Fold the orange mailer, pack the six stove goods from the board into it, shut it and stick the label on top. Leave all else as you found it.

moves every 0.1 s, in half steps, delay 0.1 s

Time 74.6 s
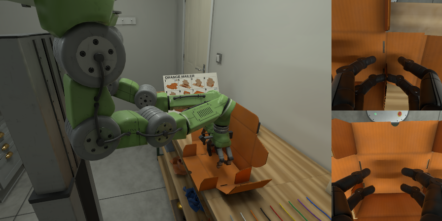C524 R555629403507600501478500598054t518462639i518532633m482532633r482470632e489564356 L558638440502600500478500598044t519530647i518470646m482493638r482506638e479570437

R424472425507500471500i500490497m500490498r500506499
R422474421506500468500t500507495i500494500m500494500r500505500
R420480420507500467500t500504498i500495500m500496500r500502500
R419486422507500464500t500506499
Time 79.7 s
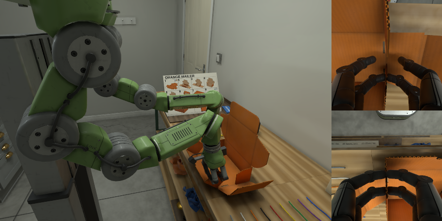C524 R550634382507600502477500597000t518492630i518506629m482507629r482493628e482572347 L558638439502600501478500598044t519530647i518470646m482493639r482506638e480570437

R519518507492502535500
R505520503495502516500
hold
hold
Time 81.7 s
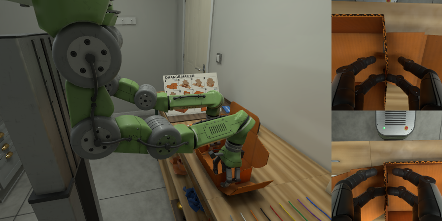C524 R559640384487599497477500597027t518474641i518518640m482507629r482492628e498568354 L558638440501600501478500598044t519530647i518470646m482493639r482506638e480570437

R506520502
R500512500
hold
hold
hold
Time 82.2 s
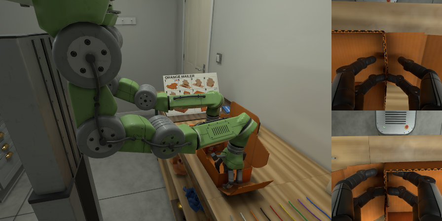C524 R560642385487599497477500597027t518474641i518518640m482507630r482492628e499569355 L558638440501600501478500598044t519530647i518470646m482493639r482506638e480570437

R496510500 L500510504
R496512500 L506504506
L510500506
L507500504
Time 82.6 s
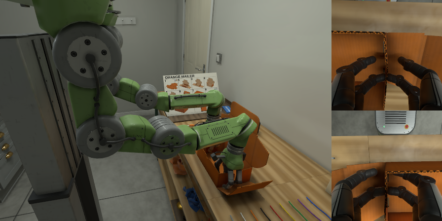C524 R560642385487599497477500597027t518474641i518518640m482507629r482492628e499569355 L559638440500600501478500598044t519530647i518470646m482493639r482506639e481569437

L503500502
hold
hold
L497506501
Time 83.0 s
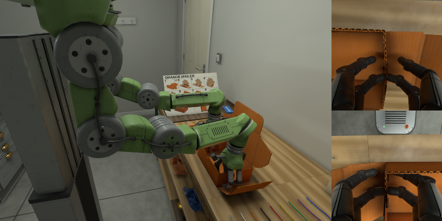C524 R560642385487599497477500597027t518474641i518518640m482507629r482492628e499569355 L560637441500600500478500598044t519530647i518470646m482493639r482506639e482569437

Lt500490500i500509500
Lt500477498i500514499
Lt500468487i500519494
Lt500467482i500519493
Lt500471480i500518492
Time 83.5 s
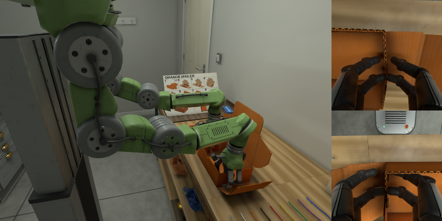C524 R560642385487599497477500597027t518474641i518518640m482507629r482492628e499569355 L560637441500600500478500598002t519503640i518485644m482493639r482506639e482569437

Lt500476481i500518491
Lt500476481
hold
Lt500480483i500523490
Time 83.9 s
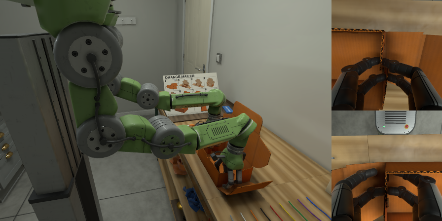C524 R560642385487599497477500597027t518474641i518518640m482507629r482492628e499569355 L559637441500600500478500598000t518494636i518481643m482493639r482506639e482569437

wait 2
Ri500501501m500496498r500505498
Ri500501500m500499500r500501500
Rt500499500m500501500r500499500
Rt500498499i500502499m500502500r500498500
Rt500497499i500503499m500502500r500497500
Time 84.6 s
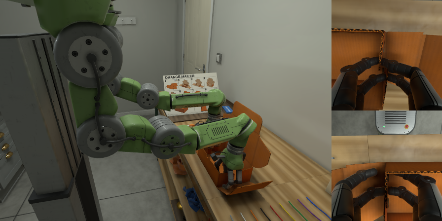C524 R560643385487599497477500597029t518474641i518519640m482508630r482491629e499569355 L559637441500600500478500598000t518494636i518481643m482493639r482506639e482569437

Rt500497499i500503499m500504500r500497500
Rt500497495i500507495m500511500r500491501
Rt500496494i500509494m500516501r500486502
Rt500500493i500506494
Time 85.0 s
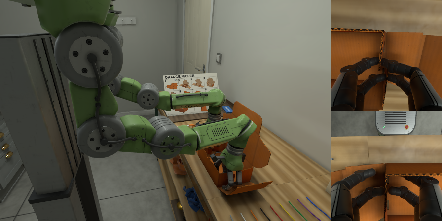C524 R560643385486599496477500597036t518470638i518523637m482514629r482485629e499569355 L559637441500600500479500598000t518494636i518481643m482493640r482506639e482569437

Rt500504495i500502496
Ri500499497
hold
Ri500499499r500499500
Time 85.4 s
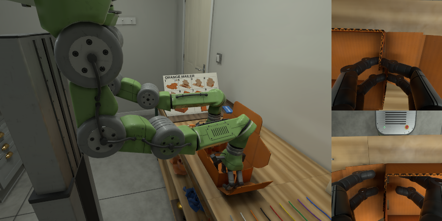C524 R560643385486599496477501597037t518474631i518526631m482525631r482475630e499569355 L559637441500600500479500598000t518494636i518481643m482493640r482506639e482569437

Rt500501499
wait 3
R497500498
R495500497
hold
R498498499
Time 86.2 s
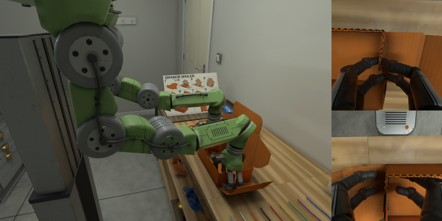C524 R559644384486599496477501597035t518474630i518526631m482525631r482475630e499569354 L559637441500600500479500598000t518494636i518481643m482493640r482506639e482569437

hold
hold
L498508499
L498512496
hold
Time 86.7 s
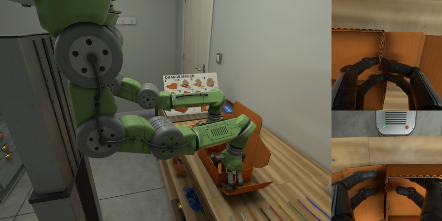C524 R559643384486599496477501597035t518474630i518526631m482525631r482475630e499569354 L560637440500600500479500598000t518494636i518481643m482493640r482506639e482569437

L498512499
L497512501
hold
R500494500t500498500i500502499m500503500r500497500
R499458497
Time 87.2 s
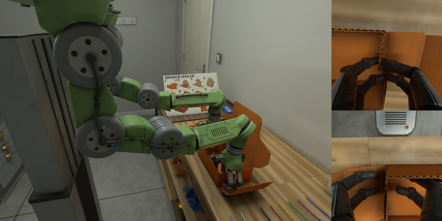C524 R559643384486599496477501597035t518474630i518526631m482525631r482475630e499569354 L560637440500600500478500598000t518493636i518481643m482493639r482506639e482569437

R500420496i500502500r500498500
R499400497m500501500
R496400495
R504408479504500500500
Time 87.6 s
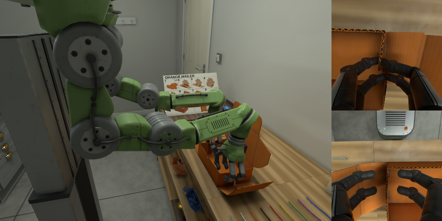C524 R559627384487599497477500597039t518472630i518528631m482528631r482472630e497562353 L560637440500600500478500598000t518493636i518481643m482493639r482506639e482569437

R518424457512500500500
R532460428519502500500
R540494404524502499500
R547512393527502498500
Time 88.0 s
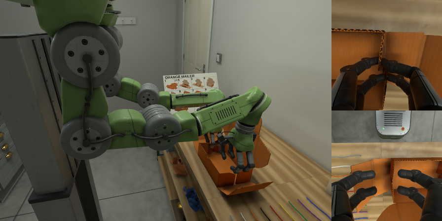C524 R564615373488599507478491597039t518472630i518528631m482528631r482472630e498559346 L560638441500600500478500598000t518493636i518481643m482493639r482506639e482569437

R553514391527504498500
R557514392525504497500
R554522397527502496500e545512448 Le503500499
R545542415524502496500
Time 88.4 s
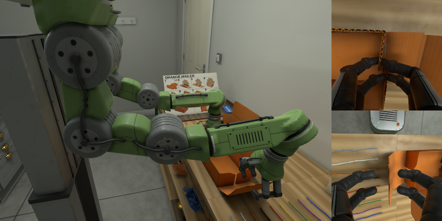C524 R575618351490596527480472594039t518472630i518528631m482528631r482472630e506561336 L560637440500600500478500598000t518493636i518481643m482493639r482506639e482569437

R533564438521502497500
R514574478523502501500
R499576513528502504500
R490566541534502505500
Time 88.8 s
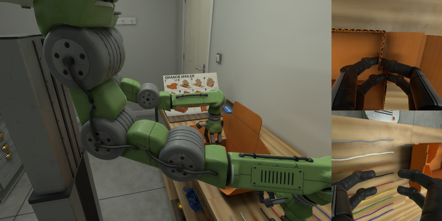C524 R580631341489589544481455587039t518472630i518528631m482528631r482472630e512565328 L560637440500600500478500598000t518493636i518481643m482493639r482506639e482568437

R490550553539500506500
R489530557532500506500
R488512559523502505500
R487500561515502503500
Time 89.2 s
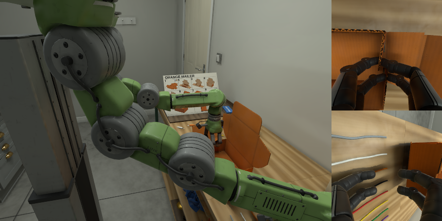C524 R579639352486575564484434573039t518472630i518528631m482528631r482472630e516567327 L560638440500600500478500598000t518493636i518481643m482493639r482506639e482568437

R487490558511500502500
R488482556506500502500
R487478553504500500500
R485474552504500500500
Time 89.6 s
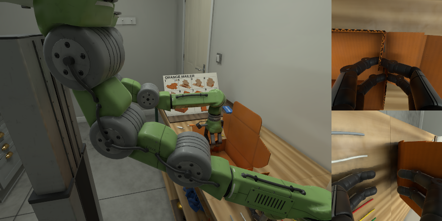C524 R576637364485571569485429569039t518472630i518528631m482528631r482472630e513568332 L560638440500600500478500598000t518493636i518481643m482493639r482506639e482568437

R484472551
R485476552498500499500
R486480555496500500500
R486484560494500498500
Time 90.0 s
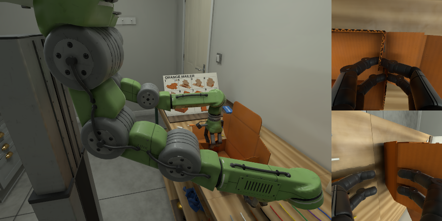C524 R573632374486571569485429569039t518472630i518528631m482528631r482472630e507568336 L560638440500600500478500598000t518493636i518481643m482493639r482506639e482568437

R486488560489500498500
R484498559481498497500
R487506553474498495500
R490514541469500492500
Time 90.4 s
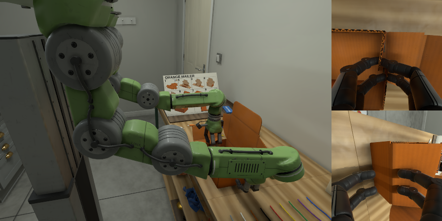C524 R571630386486578561483437576038t518472630i518527630m482527630r482472630e503569342 L560638440500600500478500598000t518493636i518481643m482493639r482506639e482568437

R492518528465500492500
R494520517463500491500
R497518512464500489500i500501501m500501501
R497518508465502487500m500501501
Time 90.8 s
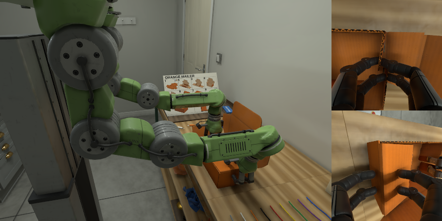C524 R570634391492591540480459589039t518472630i518528630m482528630r482472630e501569348 L560638440500600500478500598000t518493636i518481643m482493639r482506639e482568437

R497520505468502484500
R498522503468502479500i500500501
R498522503470502476500m500499500
R498524503471504474500i500499501
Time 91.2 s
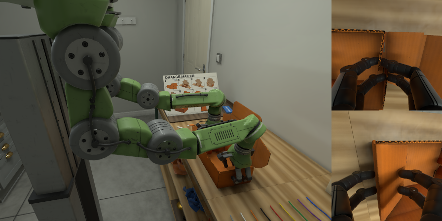C524 R570638391503598518478483596040t518472630i518529631m482528631r482472630e496571352 L560638440500600500478500598000t518493636i518481643m482493639r482506639e482568437

R501524503475504477500
R501518503484502485500t501500500
hold
R500502500499500497500i500498500
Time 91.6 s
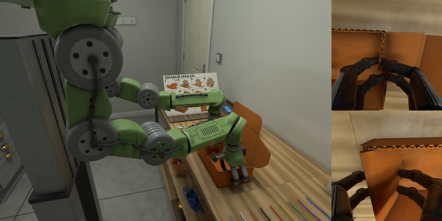C524 R571642391516599503479500598041t518472630i518529631m482528631r482472630e492573353 L560638440500600500478500598000t518493636i518480643m482493639r482506639e482568437

R500500500
Rt500501501
hold
R497502498502500497500m500497499
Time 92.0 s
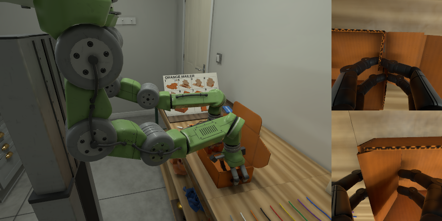C524 R571642391517599503479500598040t519472631i518528631m482528631r482471631e492573353 L560638440500600500478500598000t518493636i518480643m482493639r482506639e482568437

R488506490504500479500t499500499i500499499m500495499
R479510482509500460500m500495500
R476508478510500459500m500495500
R481504481507500467500m500495500r500499500
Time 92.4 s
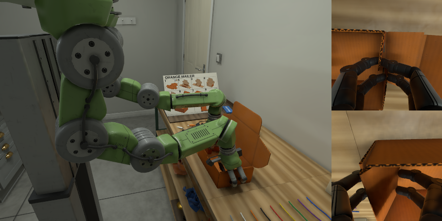C524 R568643389534594507479500598040t518472630i518528631m482523630r482472631e478579346 L560638441500600500478500598000t518493636i518480643m482493639r482506639e482568437

R490504486505500477500i500499499m500495500
R492506490503498485500t500504499i500493497m500494497r500507498
Rt500513495i500480491m500481490r500520491
Rt500520491i500469483m500472481r500530483
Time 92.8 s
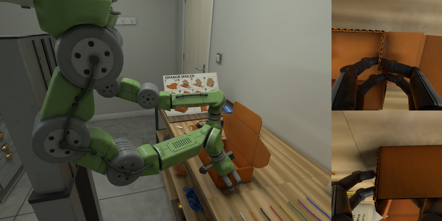C524 R567643387547588511479500598038t518474630i518528630m482520630r482475630e471581342 L560638440500600500478500598000t518493636i518480643m482493639r482506639e482568437

Rt500518491i500470482m500473481r500526484
R496504495t501515494i500476487m500476484r500525486
Rt501512496i500485494m500480488r500522489
Ri500487495
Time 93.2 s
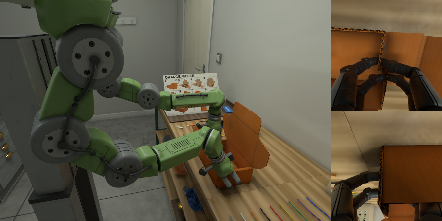C524 R567644386547588510479500598008t518486625i518510623m482509626r482486625e471581342 L560638440500600500479500598000t518493636i518480643m482493640r482506639e482568437

Rt500510495m500481486r500520488
Rt499510494m500480485r500521487
Rt499510493m500480484r500521486
hold
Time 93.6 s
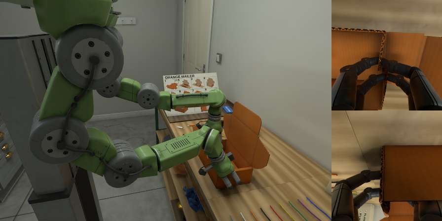C524 R567643386547588510479500598006t518487627i518509625m482508627r482487626e471581342 L560638440500600500479500598000t518493636i518480643m482493640r482506639e482568437

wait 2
Lt500486488i500519493m500513494r500488494
Lt500495496i500507498m500505498r500496498
Ri500489494 Lt500501500i500500501m500499500r500501500
Lt500501500i500499500
Lt500502500i500499500m500498500r500501500
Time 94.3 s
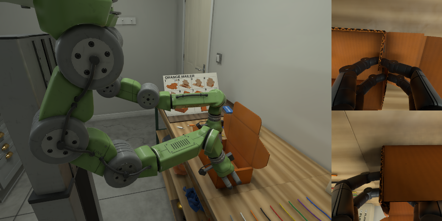C524 R567643386547588510480500598006t517487627i518509625m482508627r482487626e470581342 L560638440500600500478500598000t518495636i518478644m482491640r482508639e482569437

Rt501511492 Lt500502500i500499499m500498500r500502500
Ri500489495 Lt500510503i500494501m500493502r500507502
Lt500529508i500485502m500482505r500520505
Rr500520485 Lt500529509m500482506r500519506
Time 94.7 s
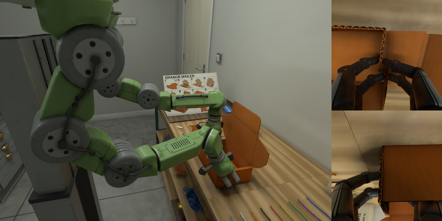C524 R567643387547588510479500598006t518487627i518509625m482508627r482487626e470581342 L559639440499600500478500598017t518506640i518473645m482484642r482515641e482569437

Lt500522506i500492502
Li500499501r500506502
Lt500504501i500502501r500502501
L497480498i500504500m500499501r500501501
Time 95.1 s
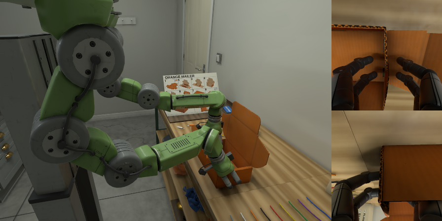C524 R567643387547588510479500598006t518487627i518509625m482508627r482487626e470581342 L559639440500600500478500598046t518528646i518465646m482472646r482529646e482569437

L495448497t500502501i500504500r500501501
L495422497i500504500m500499500
L498414499
Ri500490496m500480483 L500416500
